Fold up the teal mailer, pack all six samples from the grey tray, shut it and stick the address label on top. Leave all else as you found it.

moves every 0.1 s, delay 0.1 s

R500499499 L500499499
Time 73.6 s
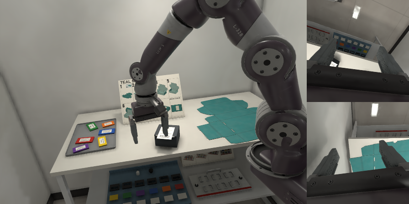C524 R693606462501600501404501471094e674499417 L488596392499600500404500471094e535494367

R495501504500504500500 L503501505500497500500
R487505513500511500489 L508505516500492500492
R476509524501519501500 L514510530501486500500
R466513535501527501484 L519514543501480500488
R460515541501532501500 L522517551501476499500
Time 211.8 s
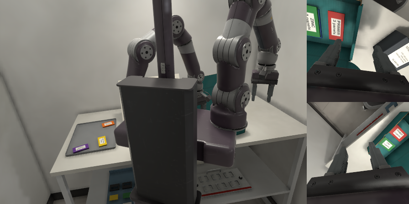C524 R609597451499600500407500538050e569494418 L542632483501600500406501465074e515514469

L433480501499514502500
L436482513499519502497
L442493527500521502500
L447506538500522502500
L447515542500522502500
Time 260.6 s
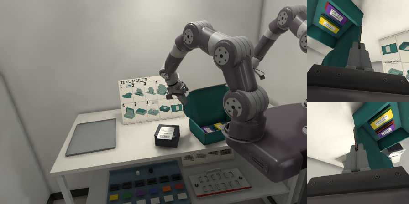C524 R607616524453588499477486404004e644516478 L533616500538588527423514563007e537521438

R491500485485528501500 L517499493489472491500
R490500487485528501500 L517499496489472491500
R489500489485528501500 L516499498489472490500
R488501490485528502504 L515500500489472490504
R487501491485528502500 L515501501490472490500
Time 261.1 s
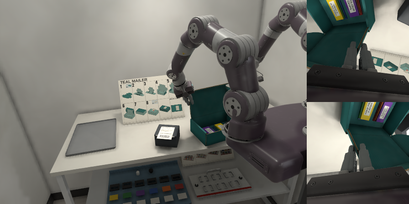C524 R603615518453588502433465434012e642512474 L541616497537588530407535513013e542517436

R488500493486526501500 L514500502491474491500
R493502491490519501500 L511502498493481493500
R498505489495511501500 L509504492496489496500
R503508484500504502500 L507508486500496498496
R506512480503501502496 L507512481503499500508
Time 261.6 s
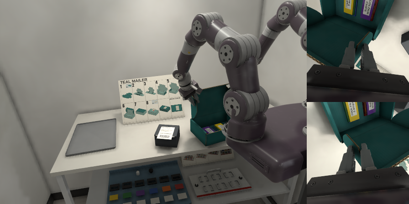C524 R598616514451587504416454472018e639511471 L547616496536587532415545472018e545515435

R507517478504500502508 L507517478505499501500
R507520477505500502500 L507520478505499501500
R507522480505500502500 L507522480505500502500
R507522483506500501500 L506522483505500502508
R506522485505500501500e501514497 L504523485505500502500e501509496
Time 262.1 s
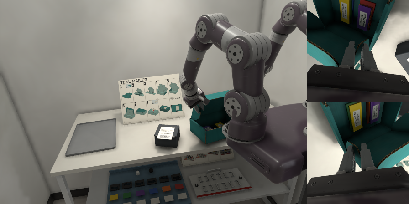C524 R601623503448584512417453468017e641513467 L551623486534585541414546476018e547517429

R505522486505500501500 L504523486505500502500
R505523487504500501500 L504523487504500501500
R504521489504500502500 L503522489504501501500
R503513493 L501514493
R502505497 L500506497501500500514
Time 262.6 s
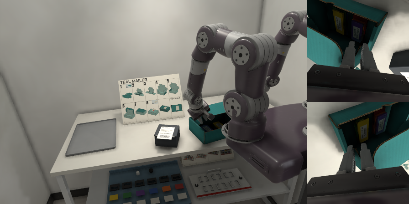C524 R604635496446582520418455464017e642522465 L553635479531582548413545480018e547525426

Re501501502 L499501498500500500509e502504495
R500500499500500500508 L499499498500500499500
L495489493
Re499500500 L490477486e495478492
L485467480499500500500
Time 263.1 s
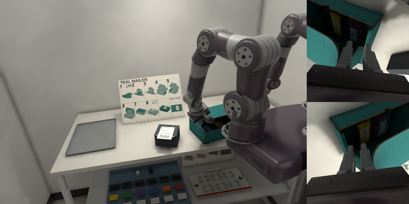C524 R604636496446582521418455463016e642523465 L552635477532581549413546481027e547525423

L482462478498500501500
L481462480492499503500
L482464486486497504500
L491469496482487503500
L501473504481476501519
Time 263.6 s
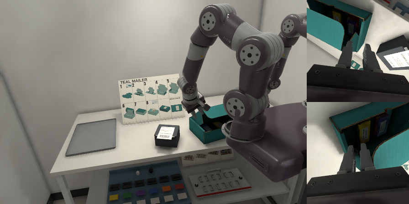C524 R604636496446582521418455463016e642523465 L542617467527587541412540474027e547507415

L509478510483469500500
L513482513485466499500
L517485515486465498521
L521488515487464498500
L525491516487462499506
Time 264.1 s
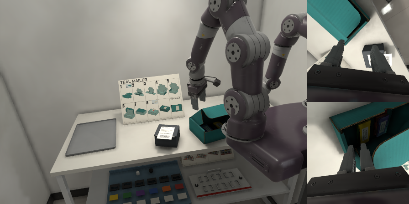C524 R604636496446582521418456463016e642523465 L547606472511597523441525423067e555496418

L534497517487458499500
L545505519488454500497
L546509518490457501500
L540509515492464501500
L526505509495476500500
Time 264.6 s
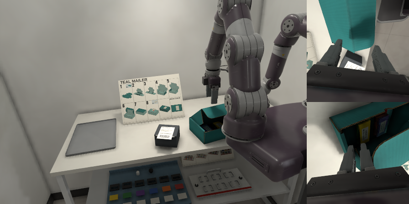C524 R604636496446582521418456463016e642523464 L565606481500600504511504401070e565499430

L511502503
hold
hold
hold
hold
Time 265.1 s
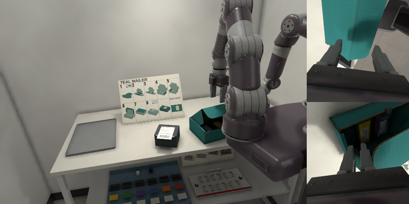C524 R604636496446581521418455463016e642523465 L572607484499600500531500405070e568502434

hold
hold
hold
L499499498
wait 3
L501515504502499500503
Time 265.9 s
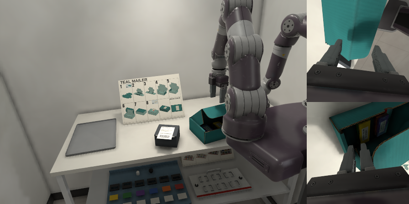C524 R604636496446581521418455463016e642523465 L572607483500600500531500405070e568502434

R500500499499500500515 L501530507503499501500
R501500499499500501511 L501533505502500501497
R502499500 L501527502
R509489497 L500516499501500500500
R516478494
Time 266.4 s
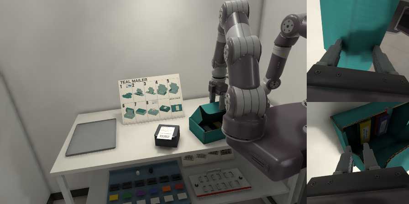C524 R605636496445581520419454464027e642523465 L572619486499600502532503405071e569508442

R523467492 L500500498
R527462492499500498500
R527462495496501493500 L500500498500500500503
R523466501493500488500
R515477513494491484500
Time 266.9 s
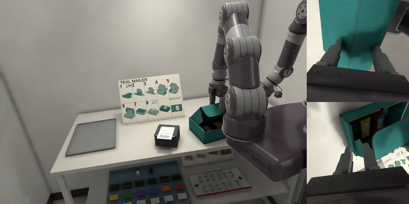C524 R617620493449584519417457465027e650508456 L572621486499600503532504405071e569508442

R507490526497481481497 L500500499500500500497
R500503538500471480508
R495510546503464480497
R493513549504460480500
R490514548504459480497
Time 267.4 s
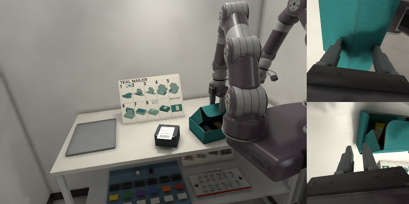C524 R620617507475597501426482436021e644505467 L572621486498600503532504405071e569508442

R479517540504460484500
R465520531504460490497 L499499499500500499503
R449524520504460495500
R439526513503461499497 L500499499500500500497
R438529509501463500500 L500500498
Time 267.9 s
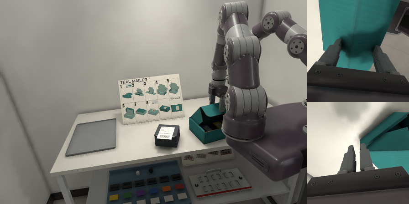C524 R606626527500600499486499401015e627522481 L572621486499600503532503405074e569508442

R444532507501468501497 L500500498
R464537501501479502500
R485540494501490502497 L500501499501500500500
R497531491 L499506502505500502500
R501518492501499501500 L498512505508500503503
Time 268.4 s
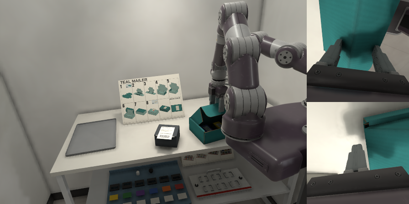C524 R584645529501600499531499405000e613542486 L572621486499600504532504405071e569508442

R501507495 L497513509510500504500
L497511510509500503497
L498509507507500502500
L500510504505500501497
L501512500
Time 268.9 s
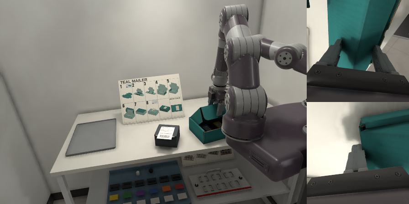C524 R584650527500600500532500405000e612544486 L571627490494598518531519407072e570511444

L501514497502500500497
L501515496
Re500502500 L501516497501500500497e502511509
L501516498e501513510
L500517499499500500509e500513510
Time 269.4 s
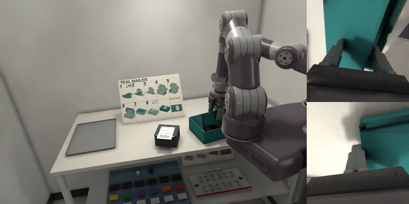C524 R584650527500600500532500405000e612544486 L571634490493597522531523408064e571516447

Re500502500 L501513496494499498500e499508515
L502508491489499496513
L502506489486500495500
L502507489486500495500
L503506492487500495500
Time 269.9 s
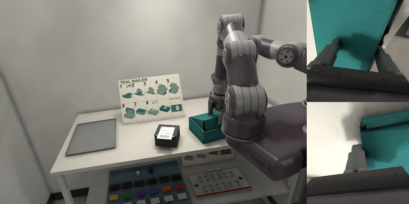C524 R584650527500600500532500405000e612544486 L572639488496599510532510406083e570519453

R500497499 L502505494488500495500
R499492503 L502506495491500497500
R498483507 L501508497494500498504
R501469506500502500500 L501506498
R508459501500507500500 L500500499499500500497
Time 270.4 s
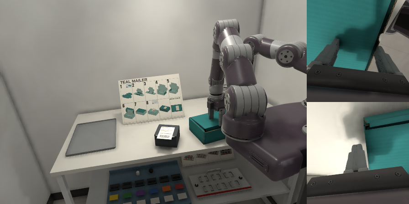C524 R583646529500600500532500405000e613543485 L572642486502600492532492405087e569523457

R524461493500519500500 L500486498500500500500
R541470487500530499500 L501471499500500500497
R551476483499537499500 L501459500
R553479483499539500500 L501457499500500500497
R546483485499535500500 L500471499
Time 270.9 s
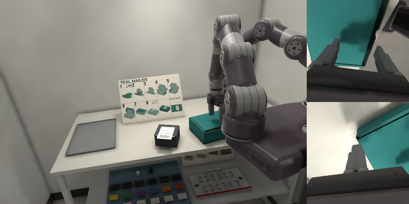C524 R598629526500600501494501400000e623525480 L572633486503600492532492405081e568517452

R536487488499527499500 L500489499499500500497
R520492493499515498500
R507497497500506499500 L499500500500500500497
hold
L500499498500500500497
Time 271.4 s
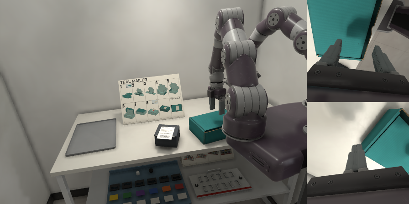C524 R613624521499600500455500411000e632516477 L572626486503600492532491406072e568513449

hold
L500499499500500500497
L500499499
L500499499500500500497
hold
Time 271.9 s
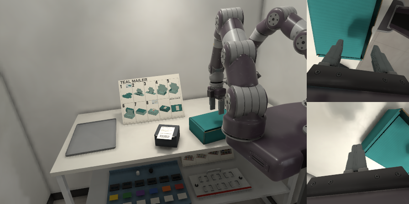C524 R613624521500600500455500411000e632516477 L572626485503600492532491406066e568513449

L500499499500500500497
hold
L498500500501500500497
L490501502502500501500
L475504506504501503500
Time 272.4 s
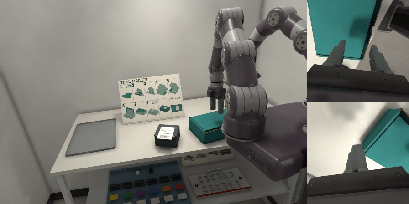C524 R613624521500600500455500411000e632516477 L572626486503600492532491406057e568513449

L457507511508502506500
L439509514511504508500
L424510513513506509500
L414510510515508510503
L410509504517510510500
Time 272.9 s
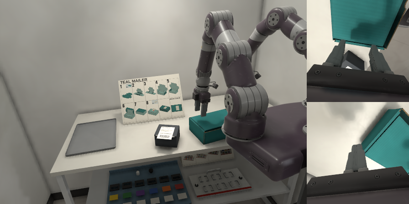C524 R613624521500600500455500411000e632516477 L547630492493600506526508404057e556515450

L413507495518512509497
L420505486518514507500
L431502478518516504500
L445499471519517501500
L460497463518516499500
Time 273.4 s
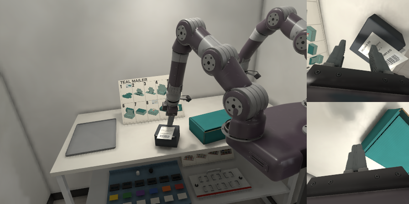C524 R613624521500600500455500411000e632516477 L505634488487591539502539408055e529518442

L473493457517514497500
L484490453515512495500
L495489453514511494500
L503488455513510493500
L509488460511508493500
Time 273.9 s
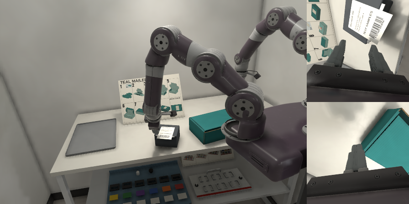C524 R613624521500600500455500411000e632516477 L491631466505576565484565426055e507521419

L511490467509507494500
L511492475506505495500
L508494484504503496500
hold
L502499499500501499500
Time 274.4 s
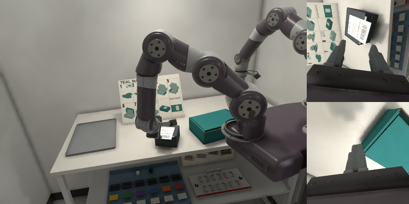C524 R613624521500600500455500411000e632516477 L494626450519565574483576438055e501523403

hold
hold
L502499499
hold
Re501504498 L502502501
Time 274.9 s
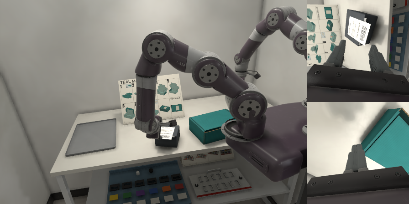C524 R613624521500600500455500411000e632516477 L495627450520564574483577438055e501523403

L503509506
L505517511500500500497
L506523514
L506527515500500501504
L506528515
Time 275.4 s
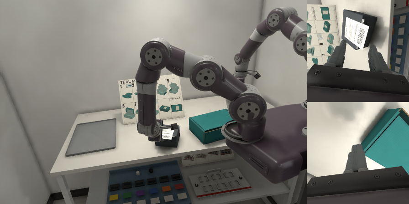C524 R613624521500600501455500411000e632517476 L496635455521564574483577438049e499529407

L506526516500499501496
L506519517
L506511517
L505504515
L505500512500500500479
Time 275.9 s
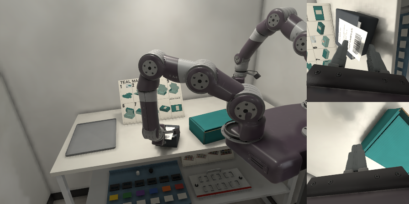C524 R613624521500600501455500411000e632517476 L499645464520564574483577438045e496540416

L503497505
L501495502501500500475
L501495501
L501496498
hold
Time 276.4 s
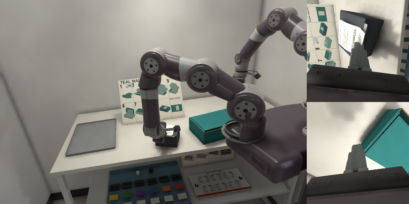C524 R613624521500600500455500411000e632517476 L500643467520563575483577439000e497539418

L500498496
L500490494
L499478490497500501500
L497464485496500501500
L496456480496500501500
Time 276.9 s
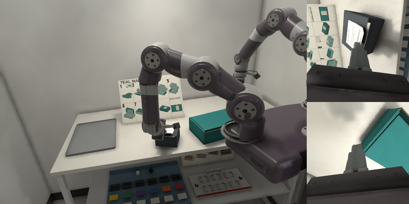C524 R613624521500600500455500411000e632517476 L499637464520565574483576437000e499534416

L496457478496500501500
L497466481496501501500
L498481489497501501500
hold
hold
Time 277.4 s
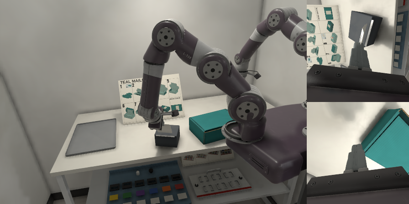C524 R613624521500600500455500411000e632517476 L497621456518570570482572433000e509516408

hold
hold
hold
L503498499
hold
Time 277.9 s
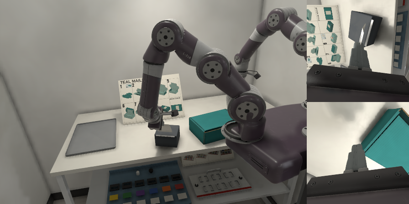C524 R613624521500600500455500411000e632517476 L497621456518570569481572433000e509516408

hold
hold
R499500496500505500500 L514498502499505500500
R495501492500511500500 L529497506498512501500
R491502488500518500500 L545496510497519502500
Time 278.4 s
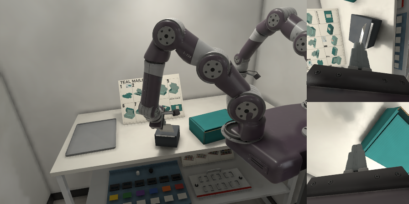C524 R612624520500600500451500413000e632517476 L501620456522570568478571433000e510515408

R488503485500524500500 L557495513496524502500
R486504482500528500500 L563495516495526502500
R486504481500529500500 L563496518496526502500
R486503482500528500500 L558497525498525502500
R486503482499527500500 L553498533499523500500
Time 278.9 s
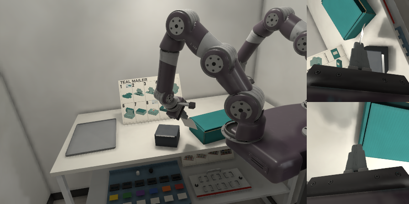C524 R605626512500600501417501444000e627516472 L530619465543576548448565444000e522510421

R488502486499522500500 L550498539500522499500
R492502490500515500500 L548499542500521499500
R497501494500507500500 L548499543501520499500
L548499542501519499500
L547500537502515499500
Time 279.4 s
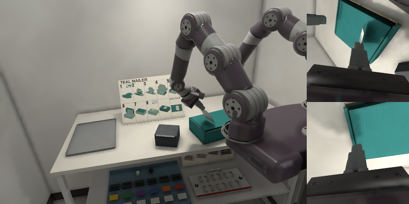C524 R600628506501600500405501469000e624516470 L555619486558576527431565467000e536513439

L545502529502511498500
L535507518502506497500
L522513509502502496500
R500499499 L505518502502499496500
R498500499 L492521498502499496500
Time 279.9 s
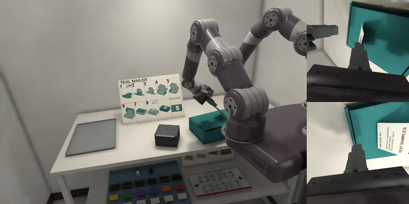C524 R601628506501600500405500469000e624516470 L573623498565573520430568478000e545520451

R492505497 L486523495
R485510494 L485524495501500498500
R479515492 L488525495
R475517491 L490524495
R475519491 L494519497
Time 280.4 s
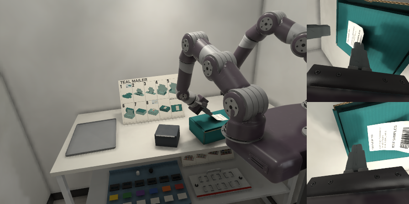C524 R593633504501600500405501469000e620520470 L566636496568570521433571479000e538531456

R478518492 L496512498500499501500
R486517494 L499506498
R493515497
R497513499
R498511499
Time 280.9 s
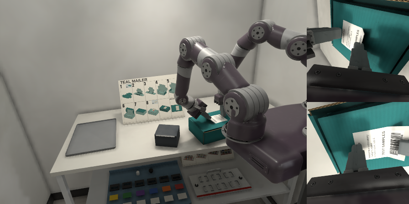C524 R585642501501600500405501469000e611527472 L565640495568570523433572480000e535536458

R499506499
hold
hold
R500502499
hold
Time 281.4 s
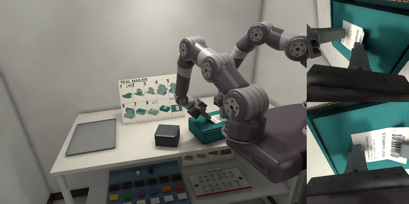C524 R585644501500600500405500469000e610530472 L565640495568570523433572480000e535536458

R501503499
hold
hold
L500503498498500501514
L500503498498500501508
hold
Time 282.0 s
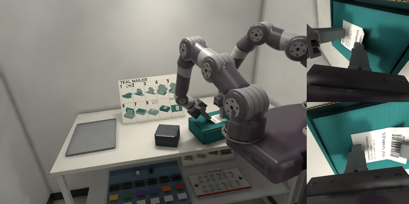C524 R585644501500600500405500469000e610530472 L565640495568570523433572480000e535536458

hold
L501502498497499502507
R500502499 L503500499
L499500498
L493499496
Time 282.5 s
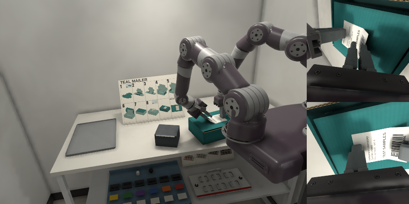C524 R584644501500600500405500469000e610530472 L565640495568570523433572480011e535536458

L482497492
R502502499 L471493487497498502500
R503498498 L462486481497496504514
R503491498 L455480475497494507500
R491487496 L453476471496492508531
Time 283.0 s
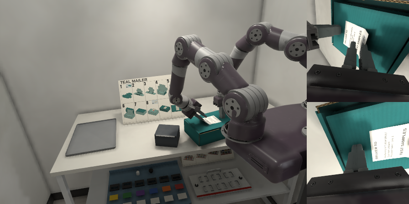C524 R584644501500600500405500469000e610529472 L554637491566572523432570477025e530532452

R472490490 L452475470496492509500
R468499489 L457478473496492508539
R481507493 L466483479496494506500
R495510498 L479489487497497504500
R502509500 L492494494
